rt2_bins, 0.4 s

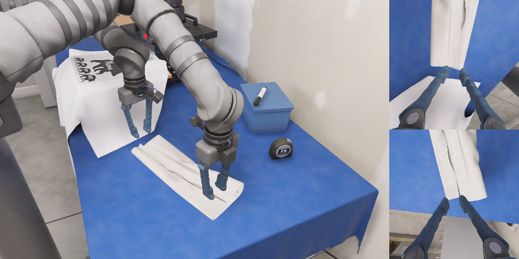R 410 -440 96, 0 0 -100, 100 -3 0, 28. L 419 -102 96, 0 0 -100, -100 3 0, 28. Camera 7 -785 664, 56 59 -59, 73 -69 1

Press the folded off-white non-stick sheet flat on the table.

0 168 138 127 128 128 128 198 158 114 120 128 128 128 196
